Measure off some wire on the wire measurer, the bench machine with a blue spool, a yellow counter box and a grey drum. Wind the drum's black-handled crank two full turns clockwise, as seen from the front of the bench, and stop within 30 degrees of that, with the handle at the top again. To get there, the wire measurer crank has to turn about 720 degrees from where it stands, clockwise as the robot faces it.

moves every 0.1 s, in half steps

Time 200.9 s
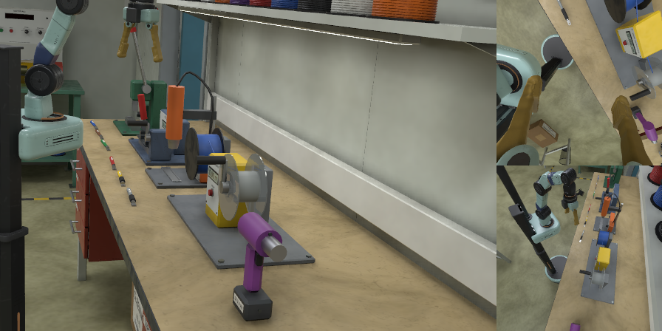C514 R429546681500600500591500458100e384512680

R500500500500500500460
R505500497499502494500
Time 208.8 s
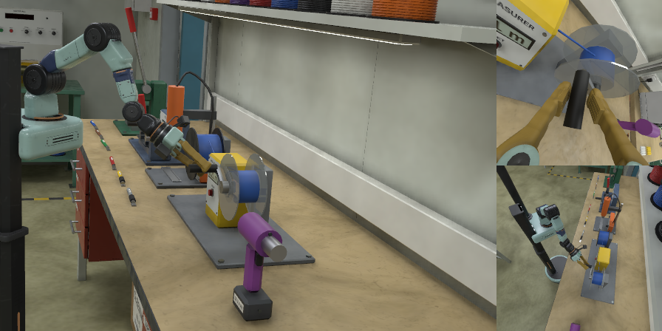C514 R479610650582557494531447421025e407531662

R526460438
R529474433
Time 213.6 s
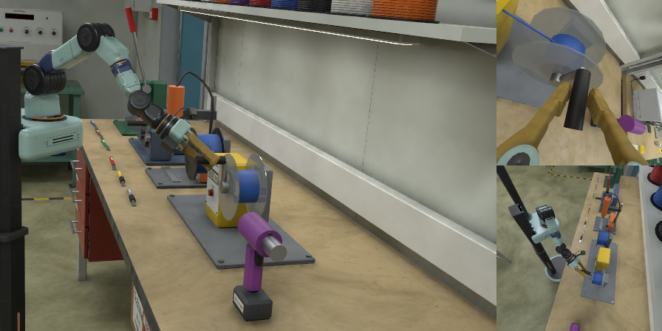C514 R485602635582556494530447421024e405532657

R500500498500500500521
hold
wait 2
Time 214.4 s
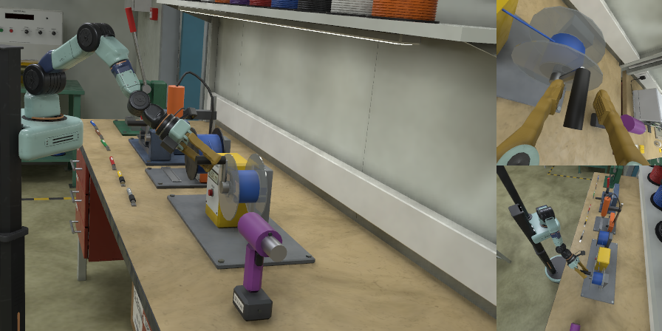C514 R485602635582556494530447421045e405532657

R496496501500500500525
R484486501500500498500
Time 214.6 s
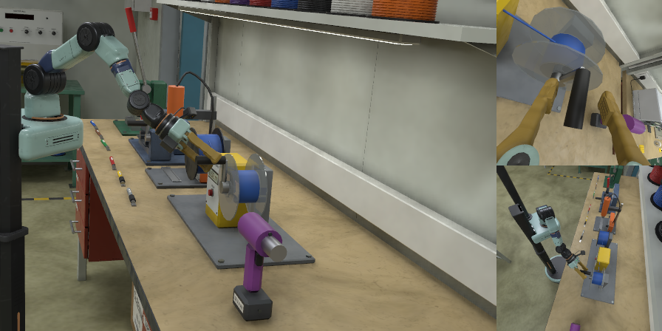C514 R485602635582557494530447421059e405532657

R470474502500500498521
R454462503
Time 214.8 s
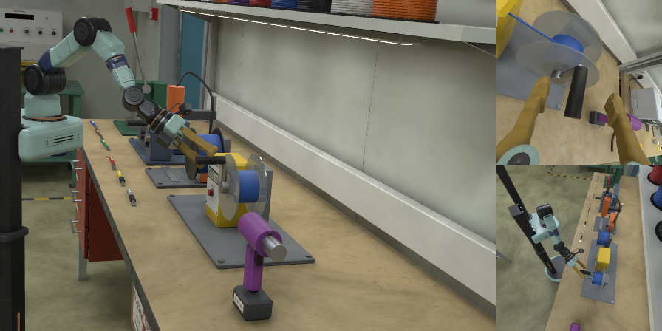C514 R481598636583556493529447421080e403529657

R444448505
R440432506
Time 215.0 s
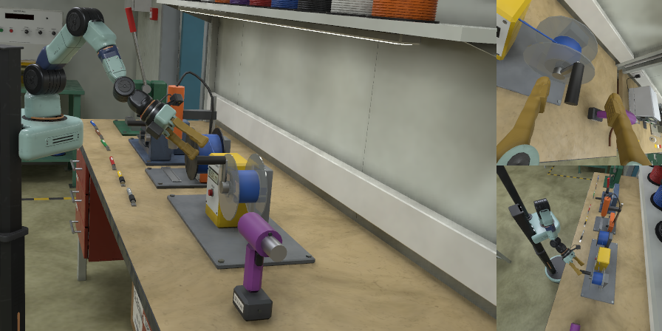C514 R474592636583556493529446421080e398524659

R444428505
R458440504
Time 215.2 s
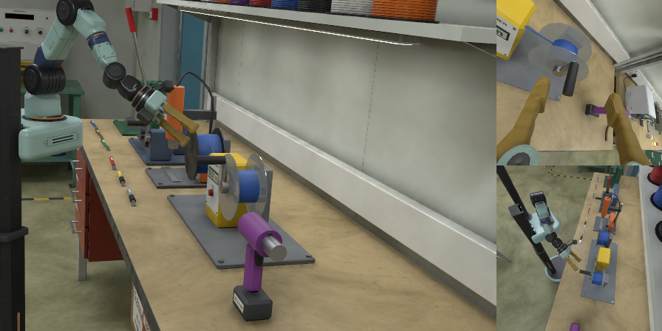C514 R469584636583555493529446421080e391518662

R476458501
R490480500
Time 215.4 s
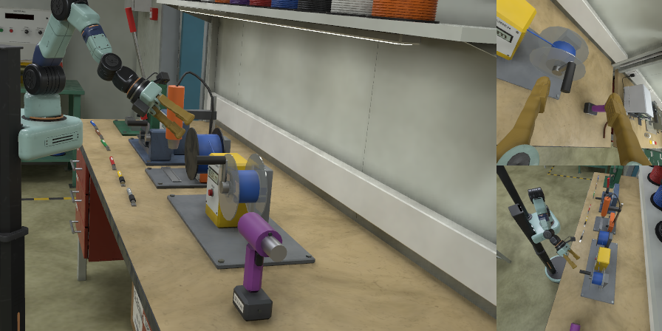C514 R467581637583556493529446421080e387515664

R498494500
hold
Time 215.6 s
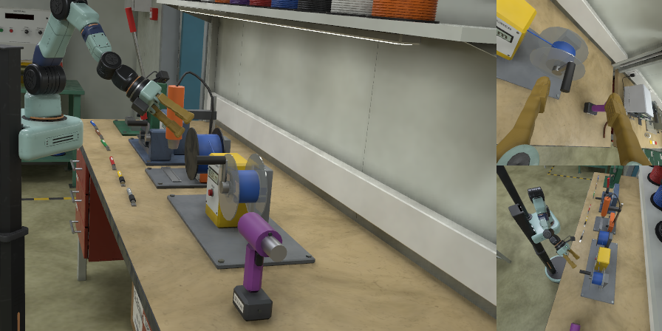C514 R466580637583556493530447421080e386515664

hold
R500500500
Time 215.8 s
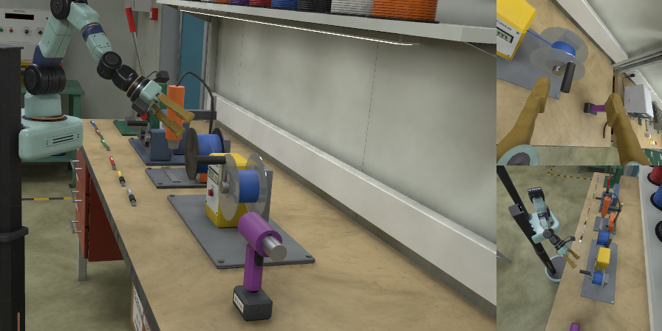C514 R466580637583556493530447421080e386515664

hold
hold
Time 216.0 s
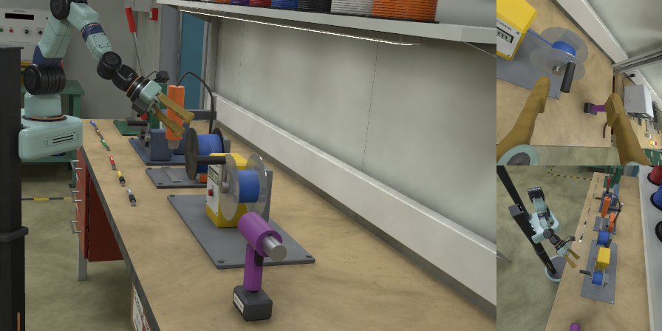C514 R466580637583556493530447421080e386515664

hold
hold
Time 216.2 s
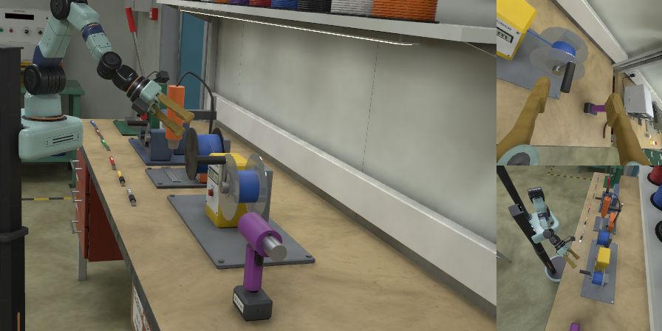C514 R466580637583556493530447421080e386515664

hold
hold
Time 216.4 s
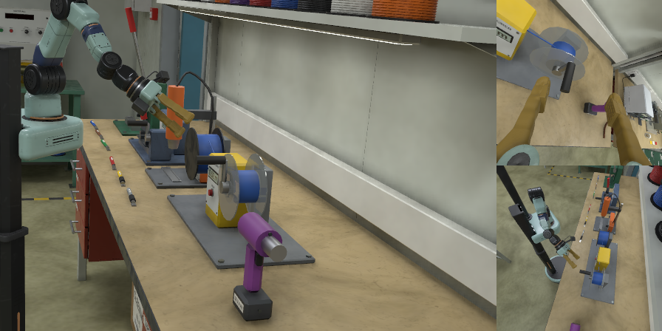C514 R467580637583556493530447421080e386515664

done
